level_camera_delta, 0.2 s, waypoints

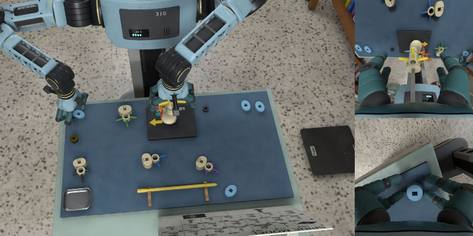R -358 1215 770, 0 100 0, 36 0 93, 39, tips 19 -28 112, 19 27 112, -19 28 112, -19 -28 112. L -8 983 673, -2 98 21, -99 0 -10, 104, tips 19 60 132, 19 -61 132, -19 -60 132, -19 60 132. Base. Camera 1219, 1 85 53, 100 -1 0

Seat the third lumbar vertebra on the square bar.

R500500500t500500500i500500500m500500500r500499500 L500500500500500500484t500490499i500510499m500511499r500490499 B500500500
